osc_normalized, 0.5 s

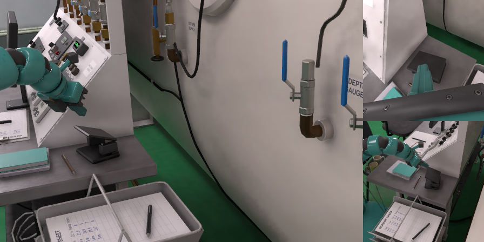R 558 111 143, 47 51 -72, 73 -68 0, 0. Camera 420 -1136 542, 30 89 -34, 94 -33 -5

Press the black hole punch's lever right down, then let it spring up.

[0.089, 0.140, -0.246, 0.000, 0.000, 0.000, 0.98]
